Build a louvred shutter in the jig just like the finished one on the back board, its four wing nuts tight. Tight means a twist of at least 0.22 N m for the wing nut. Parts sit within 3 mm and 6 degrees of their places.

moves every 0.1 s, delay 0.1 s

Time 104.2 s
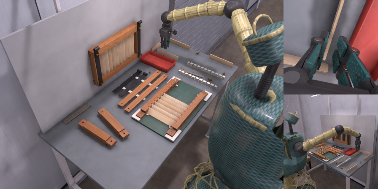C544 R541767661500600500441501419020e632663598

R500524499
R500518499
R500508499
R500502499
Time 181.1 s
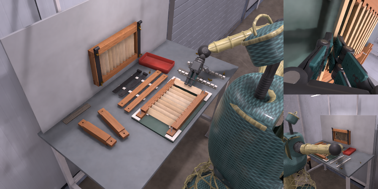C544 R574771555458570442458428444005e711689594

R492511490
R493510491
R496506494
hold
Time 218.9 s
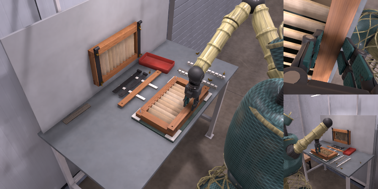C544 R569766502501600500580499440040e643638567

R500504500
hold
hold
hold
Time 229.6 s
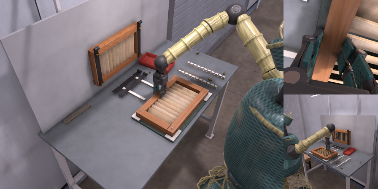C544 R525771536500600500580500440043e625656571

hold
hold
hold
R500489499e504497500
R498478501500500500489e507493499
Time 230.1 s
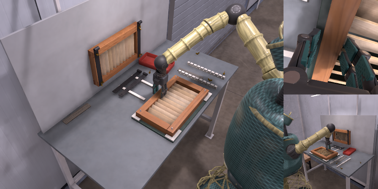C544 R525771536500600500580500440050e626656571

R490473508e503493498
R480475515e496498497
R469486522e486507497
R462496527e478515497
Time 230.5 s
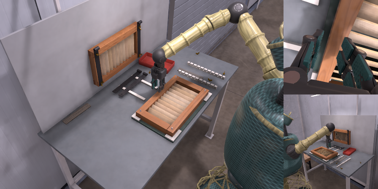C544 R519760540500600500580500440039e624656570

R460500530e475518496
R461501530e474519495
R460500530e472520493
R460500529e472520491
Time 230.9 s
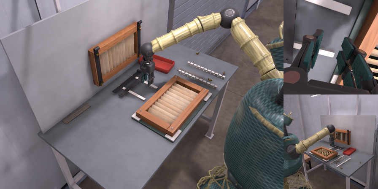C544 R501760553501600499580499440039e613664568

R463501527e473520490
R467500524e475519490
R474500518e480515491
R482501513e486510493
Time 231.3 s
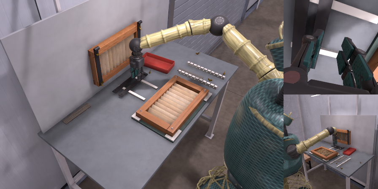C544 R486760565501600499580499440039e601673563

R491500507e493505497
hold
hold
hold
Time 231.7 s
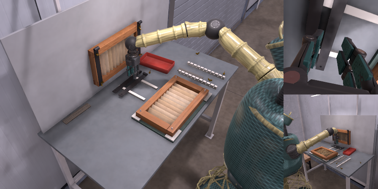C544 R482760567500600499580499440039e600674563

R499509500
R499519500
R500527499
R500528499501500501500
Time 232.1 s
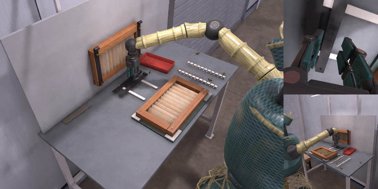C544 R482766567500600500580500440039e598677563

R500526499
R500522500500500500500e498514503
R500518501
R500514501
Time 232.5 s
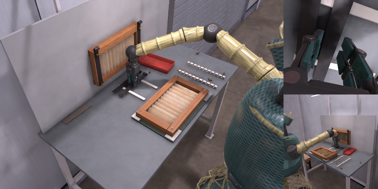C544 R482776567500600500580500440039e597683564

R500508499
hold
hold
R501499500500500500461
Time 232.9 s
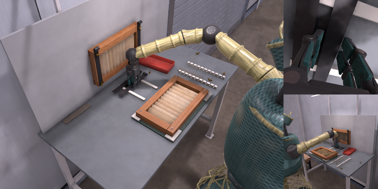C544 R482780567500600500580500440039e597684564

hold
hold
hold
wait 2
R500488500
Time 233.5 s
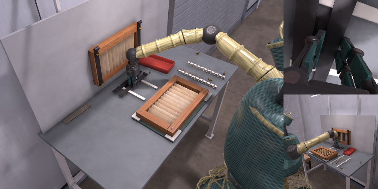C544 R482779567500600500580500440032e597684564

R500475499
R501462495500498500500e507482499
R504457490500495500500
R507465481500490500500
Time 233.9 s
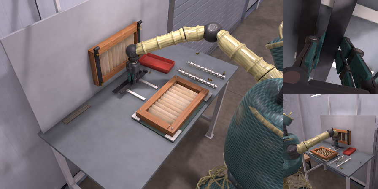C544 R483768566500600500581500442032e600676563

R511479470500484500500
R512491466500482499500e509489502
R512496466500483499500e507493502
R512499467500483500500e506492501
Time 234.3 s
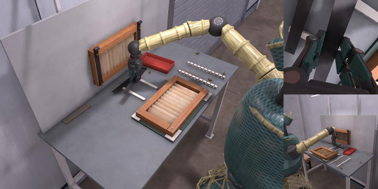C544 R487760553500600500593501463032e604669564

R512499466500482500500e505493501
R513498465500482499500e504495501
R513498466500483499500
R512499467500483500500
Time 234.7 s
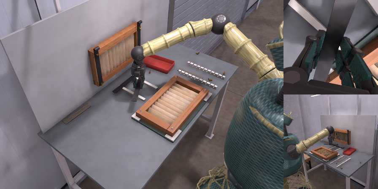C544 R493760538500600501599500489032e606666564

R512499466499482500500
R512499466499483499500e501499500
R512499466500483499500e500499499
R513499467500483500500e499498498
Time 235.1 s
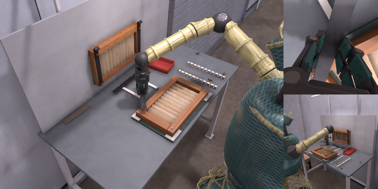C544 R499760523500600500599500517032e606665564

R512498466500483500500e499497498
R513498466500483500500e497498497
R513499466500482499500
R512499466500482499500
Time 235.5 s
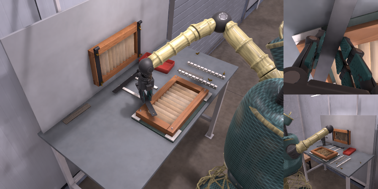C544 R505760508500600501590500543032e605664562

R512499467499483500500
R512499466499483500500e495501496
R512499467500483500500e493502495
R512502469500484500500e492501494
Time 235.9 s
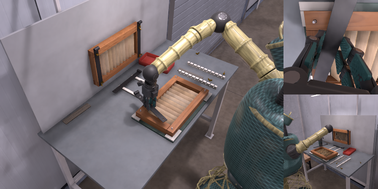C544 R510760493500600500575500566032e602663560

R510504472500485500500e491503495
R507509479500489500500
R505512487500494500500
R502508495
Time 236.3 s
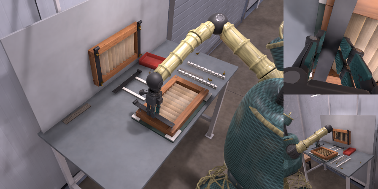C544 R514763483500600500561500579032e599665558

hold
hold
R500498500500500500500
hold
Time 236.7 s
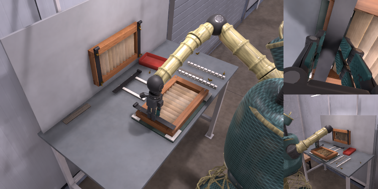C544 R514765482500600500560500580032e599665558

R500500499
R500501499500499500500
R500502499
R500503500
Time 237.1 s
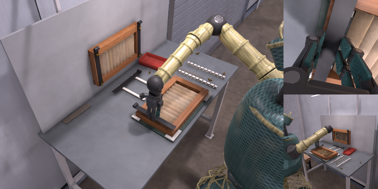C544 R514766482500600500560500580032e598666558

R500503500
R501503499
hold
R500500500
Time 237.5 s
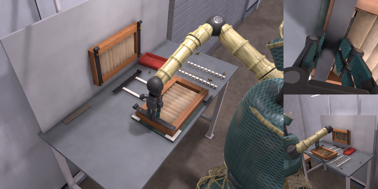C544 R514767482500600500560500580032e598666558

hold
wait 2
R500500499
R500502499
R501504500
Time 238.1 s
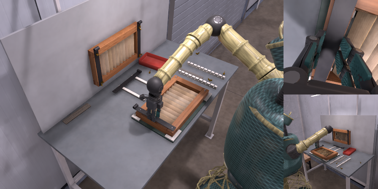C544 R514768482500600500560500580032e597667557

R501504500499500500500
hold
hold
hold
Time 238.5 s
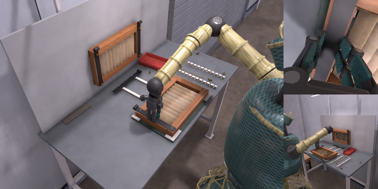C544 R515769482500600499560501580032e598667558

R500501500500500500510
hold
hold
hold
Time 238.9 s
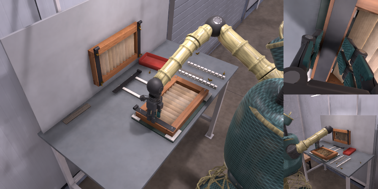C544 R515769482500600499560500580042e597668558

hold
hold
R500488499e503497501
R499476502500501500503e507491501
R494473514500507500500e510488502
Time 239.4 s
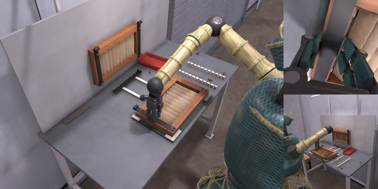C544 R514766482500600499560501580042e599666558

R488477527500513500500e512490504
R482486539500518500500e510496506
R480496545500521500500e508501507
R479499547500523500500e506502506
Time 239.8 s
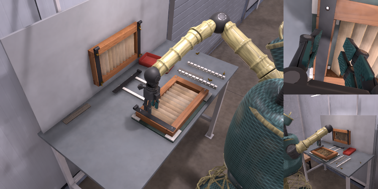C544 R508758495500600499576501565045e604664561

R478500547501523500500e503503504
R478500548501523500500e501504503
R479500547500523500500e500505503
R479500548501523500500e500505502
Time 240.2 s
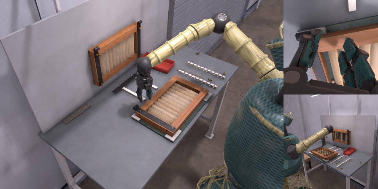C544 R498758516500600499594500534045e605666563

R478500548501523500500e496507500
R478500547501523500500e494508499
R478500547501523501500
R479500547501523501500
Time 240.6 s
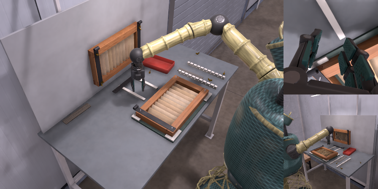C544 R489758538501600499600499499045e602669562

R479500548501523500500e488511495
R478500547501522500500e486516495
R478501546501522501500
R480501544501522501500
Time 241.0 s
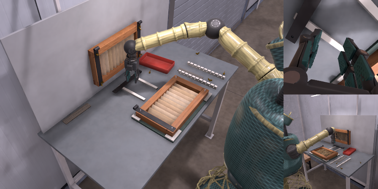C544 R479758559501600499593499464045e596676560

R483501538501519501500
R487504528501514500500
R491506518501509500500
R496504508
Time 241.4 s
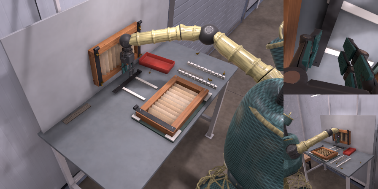C544 R472759574500600499581499442045e589682556

R499501501
hold
hold
R500509500e501507503
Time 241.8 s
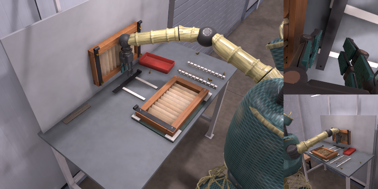C544 R471760575500600500580500440045e589682556

R500519500
R500527500
R499528500
R500526499501500500500
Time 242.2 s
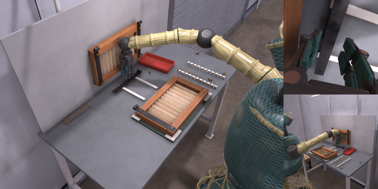C544 R471769575500600500580500440045e588688557

R500522499
R500518500
R500514500
R500508500
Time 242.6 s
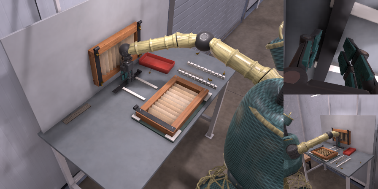C544 R471778575500600500580500440045e587692557

hold
hold
R500499500500500500460
R500500500500500500460
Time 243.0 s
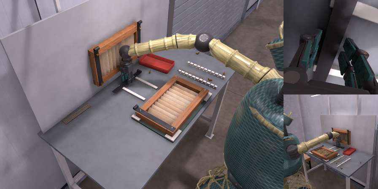C544 R471779575500600501580500440045e587692557

R500500500500500500460
R500500500500500500490
R500500500500500500490
R500500500500500500490
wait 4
R500488500e503497502
R501474499
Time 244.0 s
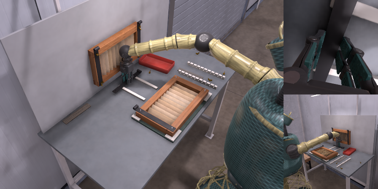C544 R471779575500600501580500440032e587692557

R503460499500499500500
R508454497500497500500
R520461496500491500500e524471513
R533474495500485500500
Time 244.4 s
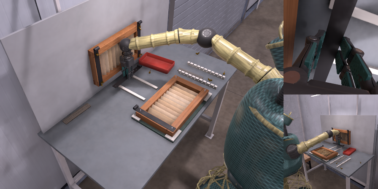C544 R474762574500600501583501444032e594680560

R540487495499483500500
R542494494499482499500
R542499493500482499500e538489522
R541500493500482499500
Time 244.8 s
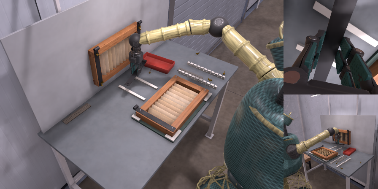C544 R491758572499600501595501467032e612671570

R542499494499482499500
R542499494499482499500
R542499493500482499500e537494516
R542499493500482499500e538497516
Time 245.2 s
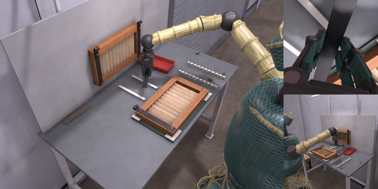C544 R510758570499600501600501495032e629667578

R542500494499482499500
R542500494499482499500
R542499493500482500500
R542499493500482500500e539499510
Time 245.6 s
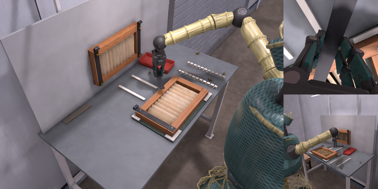C544 R528758567499600500597501523032e646665583

R542500493500482499500e538503510
R542500494500482499500e538503508
R542500494500482499500e538503507
R542499493500482499500
